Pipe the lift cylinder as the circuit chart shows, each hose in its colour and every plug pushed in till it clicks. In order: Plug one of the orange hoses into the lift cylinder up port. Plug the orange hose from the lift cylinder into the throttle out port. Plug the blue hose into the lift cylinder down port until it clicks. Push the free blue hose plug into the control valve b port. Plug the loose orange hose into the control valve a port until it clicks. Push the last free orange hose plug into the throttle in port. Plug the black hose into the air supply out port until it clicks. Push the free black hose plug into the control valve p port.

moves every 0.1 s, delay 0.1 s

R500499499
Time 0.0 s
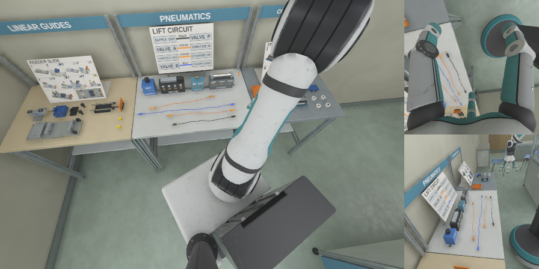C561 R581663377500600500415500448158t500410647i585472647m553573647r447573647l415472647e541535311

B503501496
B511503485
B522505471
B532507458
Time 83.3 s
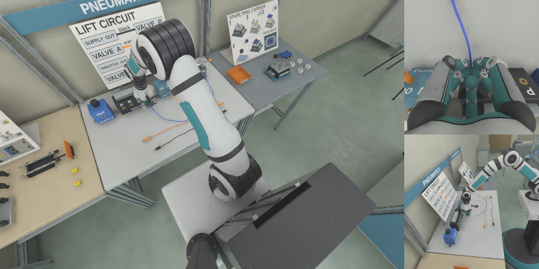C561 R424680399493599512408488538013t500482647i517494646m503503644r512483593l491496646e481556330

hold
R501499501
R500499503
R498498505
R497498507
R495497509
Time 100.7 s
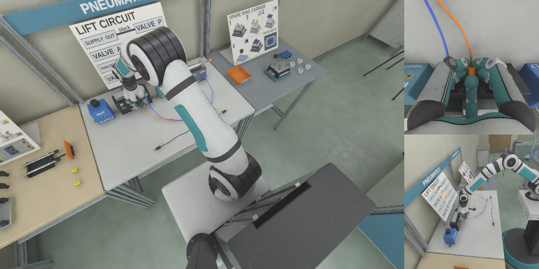C561 R412679397493599512408489538024t500480649i516494646m514514645r512483592l484492645e476559329

R506500492m499500500l500501500
R505500494i501500500m498500501l500501501
Rm498501502l499502501
Rm498501501
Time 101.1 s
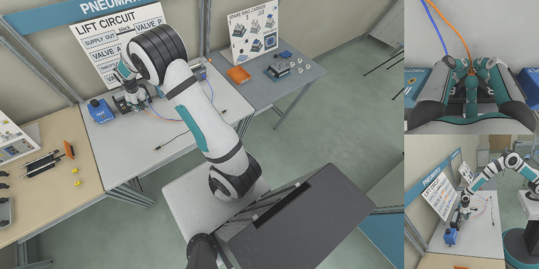C561 R414680394493599512408489538023t500482647i517495647m513514645r512483592l483492645e477557328

hold
Rm499500500
Rm495494500l507503500
hold
Rm495493498l508503498
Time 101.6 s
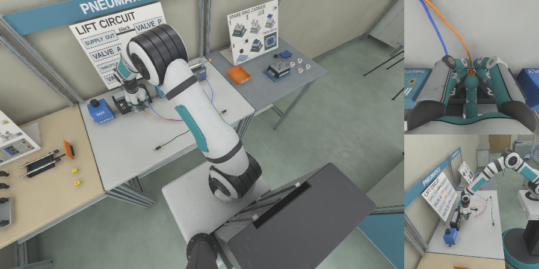C561 R414680393493599512408489538022t500482647i518495646m511514647r512483592l484494646e477557328

Rm493491495l511504495
Rm493491495l511504495
Rm493491495l511504495
Rm492491494l511505494
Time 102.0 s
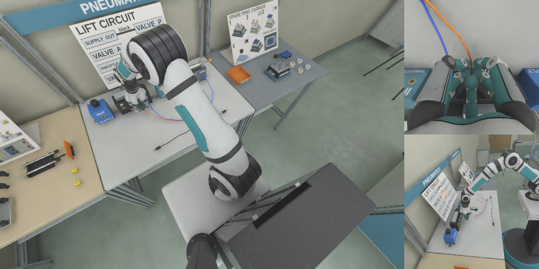C561 R414680394493599512408489538016t500482647i518495646m506507645r512483592l492497645e477557328

Rm491490492l513506491
Rm489489490l514507490
hold
Rl513508490
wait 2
R501499501
R500499502
R498498504
R496497507
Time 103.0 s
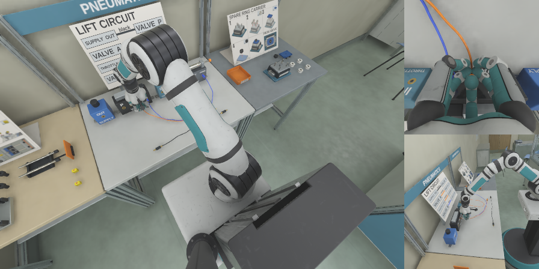C561 R414680394493599512408489538016t500482647i518495646m506505645r512483592l493496645e477558328

R495497509
R495497510501500500500
R494496511m487498494l507512494
R493496512m483496492l509515492
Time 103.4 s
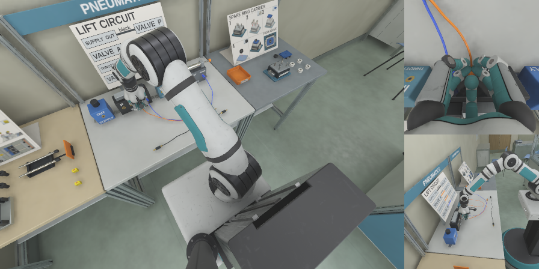C561 R413680396494599511408490538017t500480647i519494647m508501644r512483592l496492644e475560330

R493496512m483495490r500501502l510515491
R495498510m483495490l510515490
R495497509m483495490r499502504l510515490
Rm483495490l510515490
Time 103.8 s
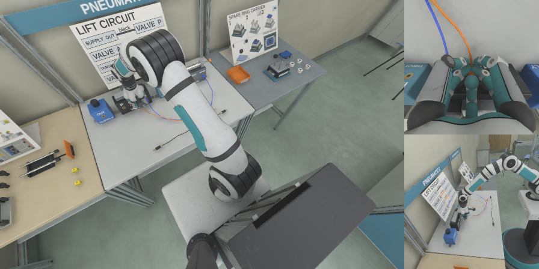C561 R411679398494599511408490538019t500479648i520493648m509499643r513483592l497490644e474561331

R497497506
R500498502
R502498500
R503499498m489502498r500499499l503512497
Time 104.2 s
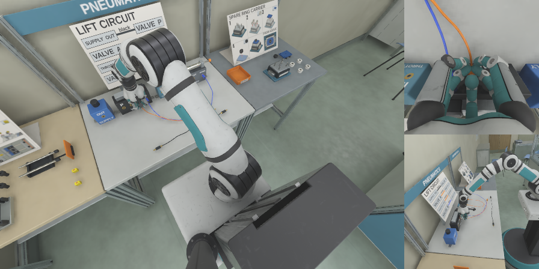C561 R412679397494599512408489538017t500479648i520493648m508500643r512484595l497492643e475560330

R502499498m486499495r501498496l507514494
Rm484496492r501497494l509514492
Rm483495490r501499498l510515491
Rm483494490l511515490
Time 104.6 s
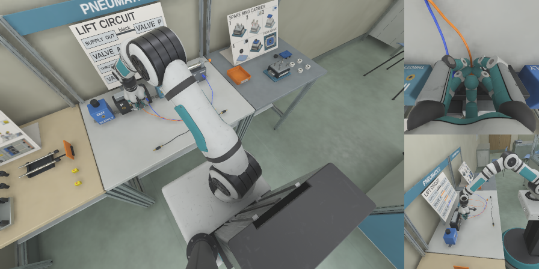C561 R413679396494599512408489538016t500481647i518494647m506503644r513482591l495495644e476559329

R500499502m496506499r500501502l495506499
Rm500509501l492502501
Rm501508501
Rm502508501l492501501
Rm502507500l492500500
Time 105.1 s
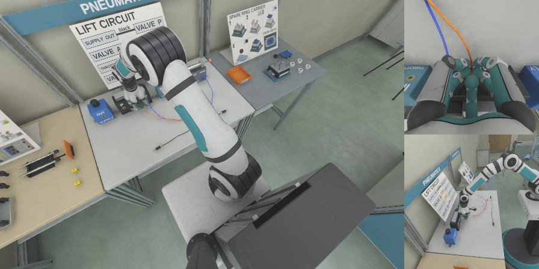C561 R413680396494599512408490538017t500481647i518494647m507506644r513483592l492495644e476559329

Rm504506500l493499500
Rm506505500l494496500
Rm506506502l492496502
Rm503504502l495498502
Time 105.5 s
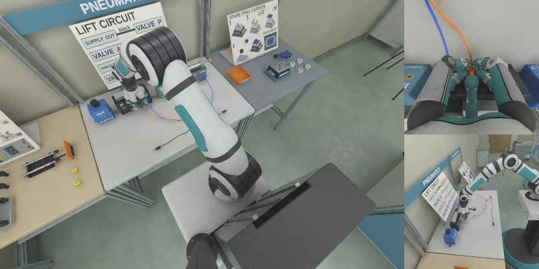C561 R413680396493599512408489538023t500481647i518494647m511514644r513483593l484494644e476559329

Rl497500502
Rm499501501
hold
Rl500501500
R502498499
R502495499
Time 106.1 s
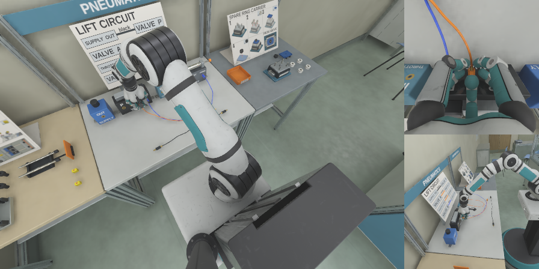C561 R413679396493599512408489538026t500481647i518494647m513518646r513483593l478493646e476559329

R503490498
R506482495
R512476491
R521475487500502500500
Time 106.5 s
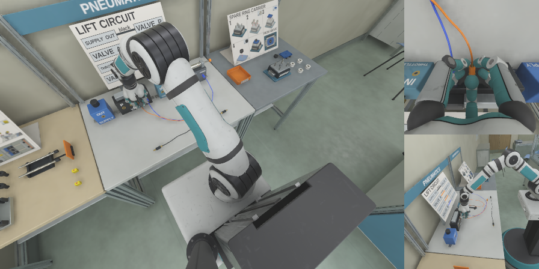C561 R414674395493599512408489538026t500481647i518494647m513518646r513483593l478493646e478556327

R530476485500503500500
R540481487499507500500
R546486490499512500500
R550492495500517500500
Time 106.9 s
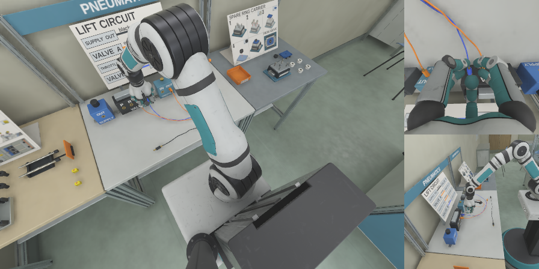C561 R429665389494599513412489546026t500481647i518494647m513518646r513483593l478493646e488545320

R552497500500521500500
R552500504500523500500
R552502506499525499500
R552502507499526499500
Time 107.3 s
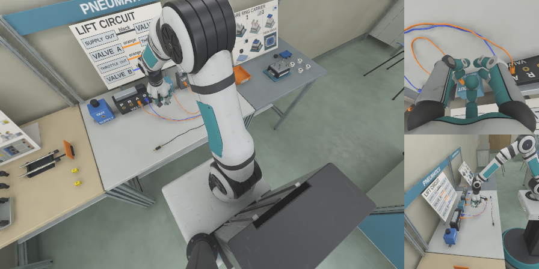C561 R448664389497599514428488569026t500481647i518494647m513518646r513483593l478493646e498539316

R553502508500526500500
R553502508500526500500
R553502507500526499500
R552501507500525499500
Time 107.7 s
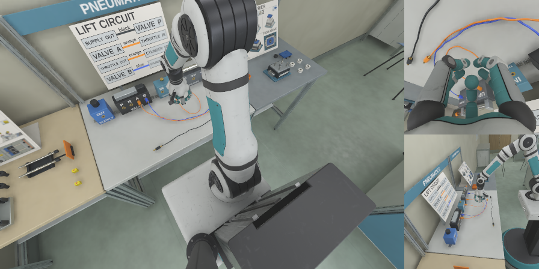C561 R475665393503599513466489593026t500481647i518494647m513518646r513483593l478493646e506537316

R552502507500525499500
R552502508500526499500
R552502508500526499500
R551502507500524499500
